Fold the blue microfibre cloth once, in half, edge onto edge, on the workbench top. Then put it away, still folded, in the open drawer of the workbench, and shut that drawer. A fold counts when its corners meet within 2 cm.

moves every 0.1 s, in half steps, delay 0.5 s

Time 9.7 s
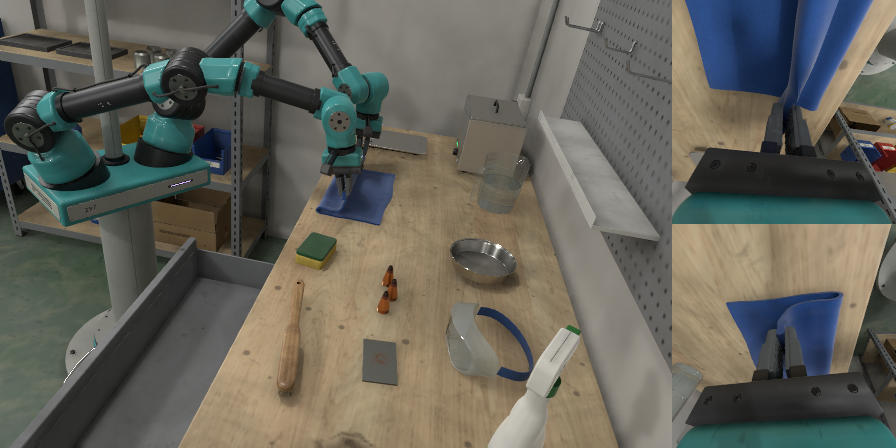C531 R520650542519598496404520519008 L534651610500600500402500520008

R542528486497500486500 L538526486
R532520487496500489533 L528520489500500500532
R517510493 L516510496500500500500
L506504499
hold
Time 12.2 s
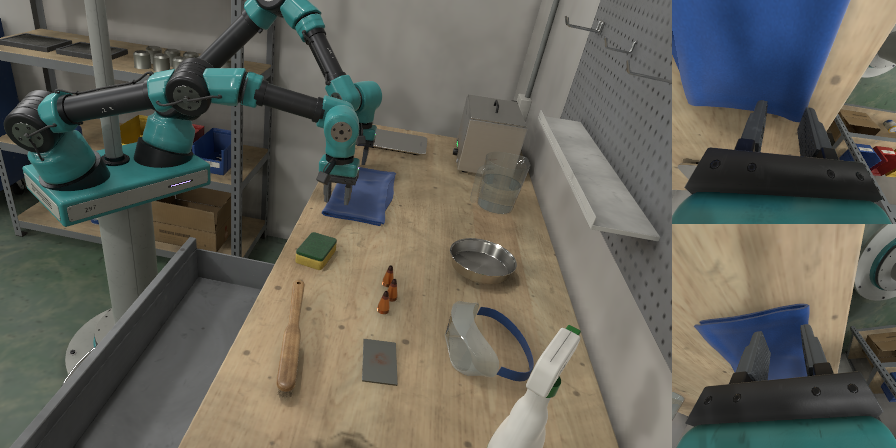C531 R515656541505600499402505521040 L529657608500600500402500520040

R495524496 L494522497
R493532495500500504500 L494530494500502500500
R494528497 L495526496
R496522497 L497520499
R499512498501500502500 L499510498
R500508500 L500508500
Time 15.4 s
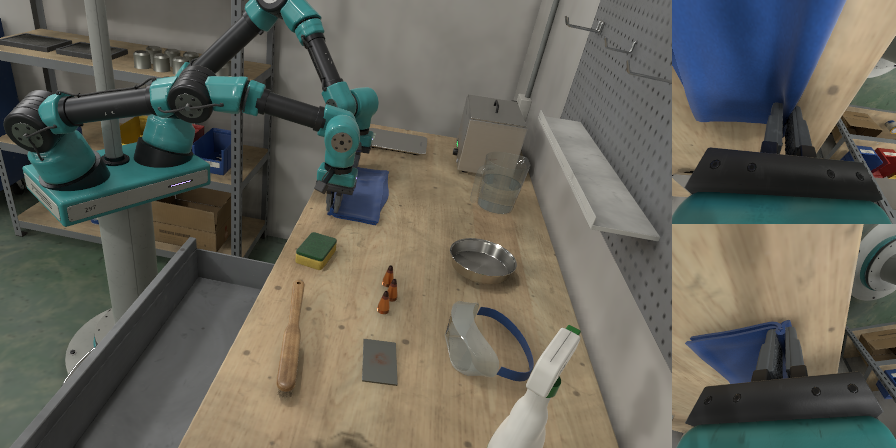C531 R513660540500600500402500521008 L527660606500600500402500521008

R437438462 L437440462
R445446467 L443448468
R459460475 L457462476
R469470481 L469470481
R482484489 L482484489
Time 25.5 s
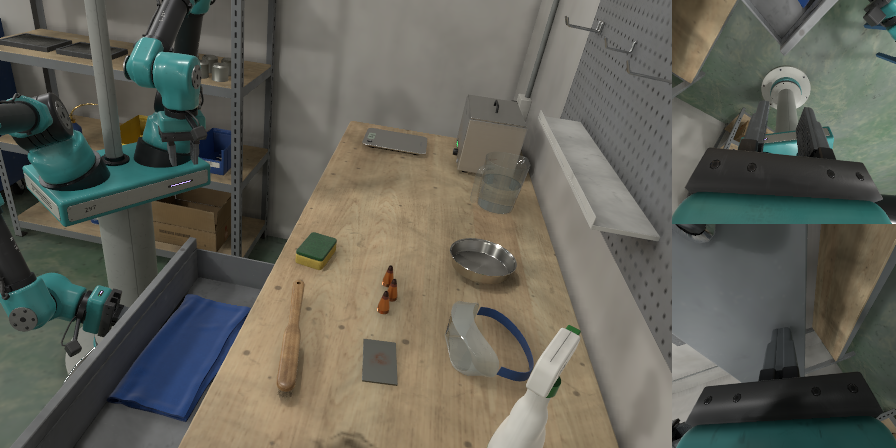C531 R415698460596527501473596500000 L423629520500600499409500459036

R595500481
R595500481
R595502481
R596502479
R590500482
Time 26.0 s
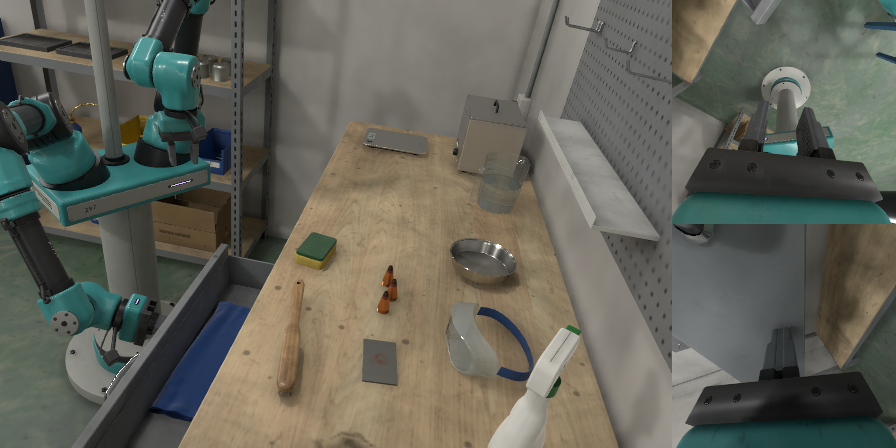C531 R437698456596527501473596500000 L423629520500600499409500459036

R582500482
R570500486
R558500488
R547500490
R535500492
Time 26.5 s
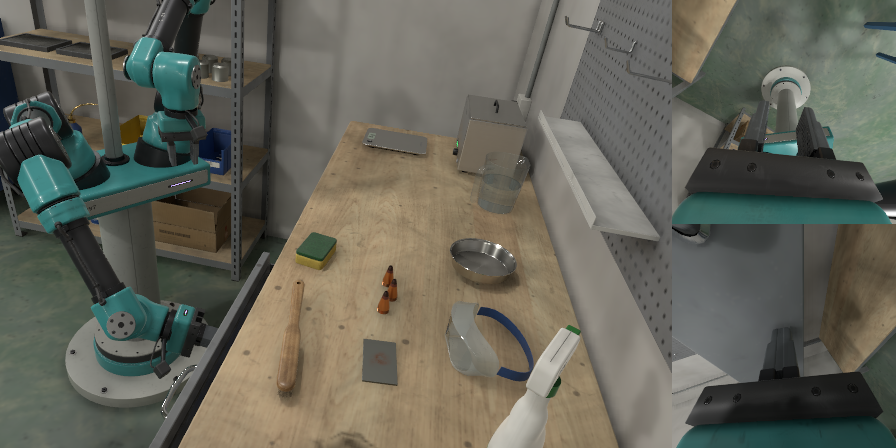C531 R463698451596527501473596500000 L423629520500600499409500459036

R524500494
R511500499
hold
R500500500
hold
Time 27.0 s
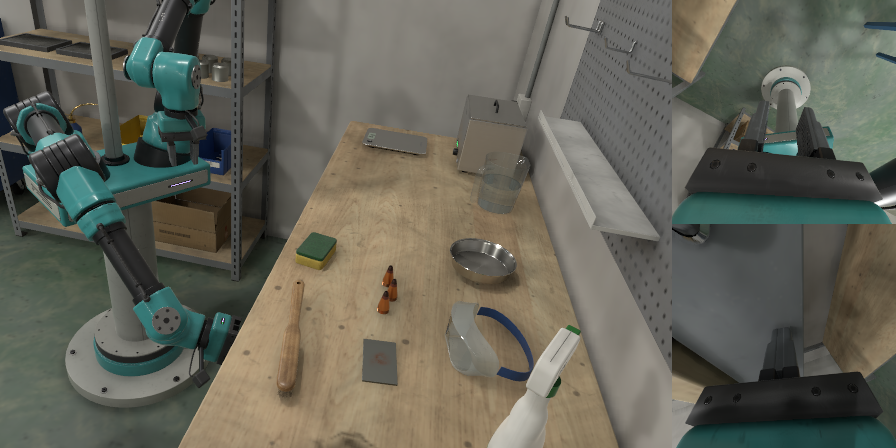C531 R480698447596527501473596500000 L423629520500600499409500459036

hold
R502500499
R506500499
R511500499
R511500499
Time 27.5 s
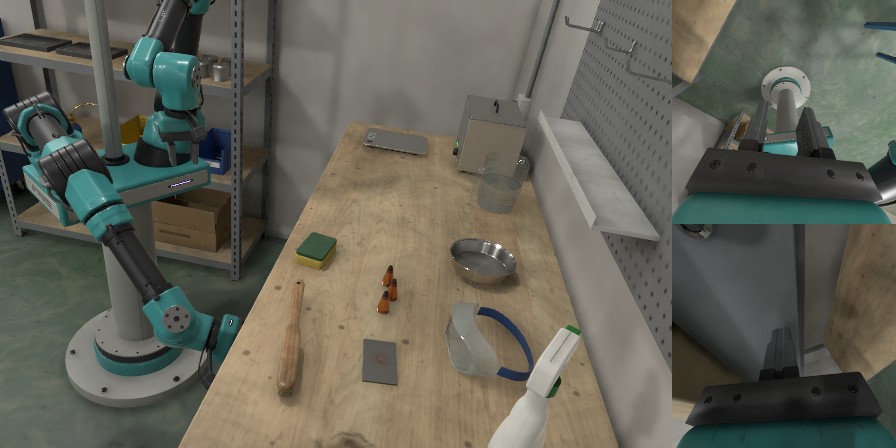C531 R484698447596527501473596500000 L423629520500600499409500459036

R511500499
R512500498
R512502498
R510500497
R500500500
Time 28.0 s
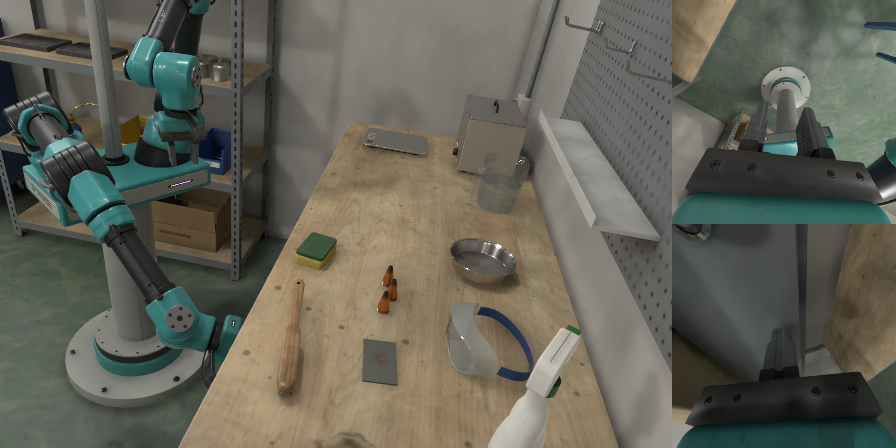C531 R486698446596527501473596500000 L423629520500600499409500459036

hold
hold
hold
hold
hold
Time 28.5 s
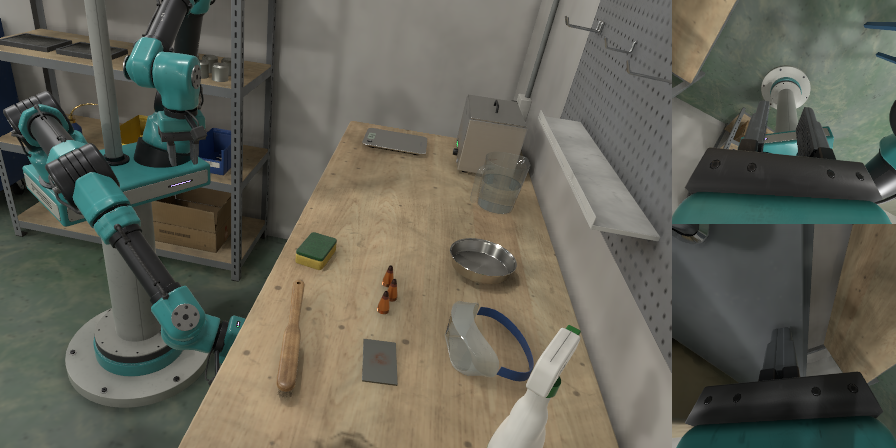C531 R488698446596527501473596500000 L423629520500600499409500459036

R481500504
R458502507
R435500511
R420500517500498500540
R405500519
R403500520
R419500515
R440500511
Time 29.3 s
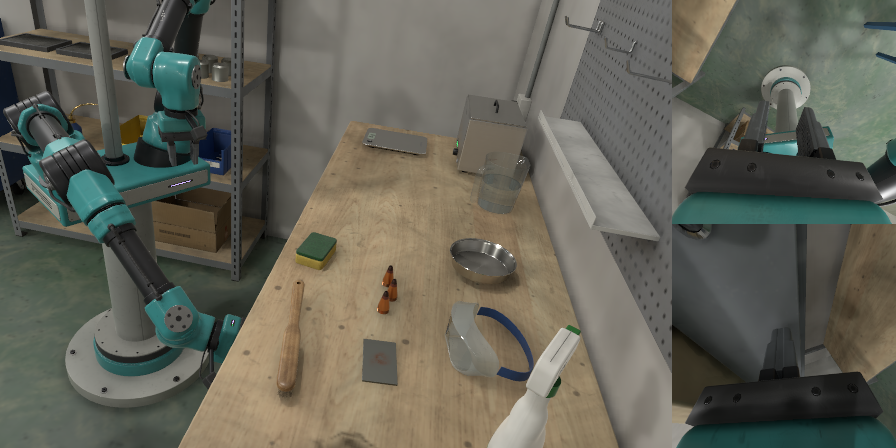C531 R484699447596527501473596500000 L423629520500600499409500459036

R467500507
R488500502
hold
hold
hold
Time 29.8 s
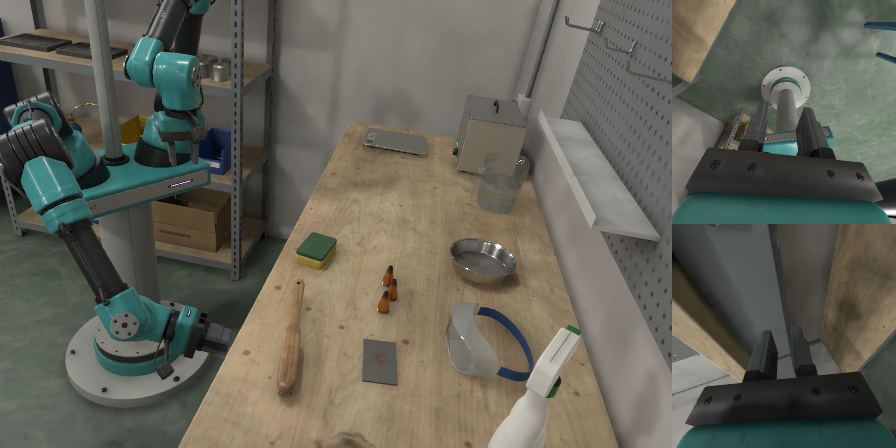C531 R460699451596527501473596500026 L423629520500600499409500459036

hold
hold
hold
hold
hold
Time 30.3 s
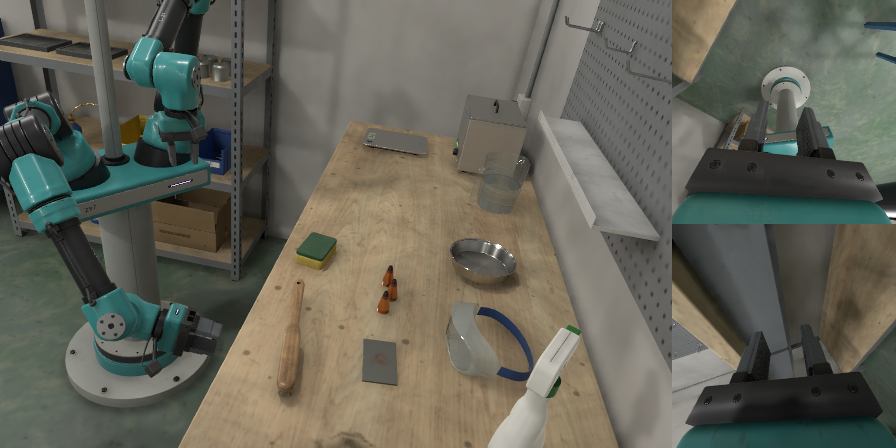C531 R456699452596527501473596500040 L423629520500600499409500459036

hold
hold
hold
hold
hold
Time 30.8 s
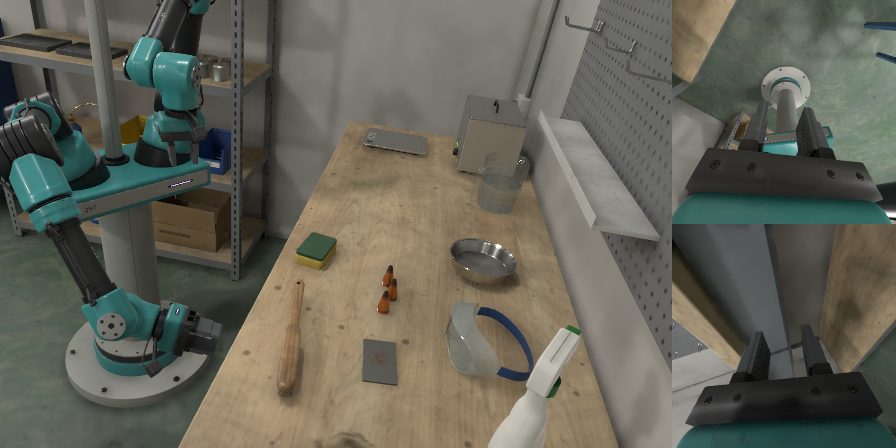C531 R456699452596527502473596500040 L423629520500600499409500459036

done
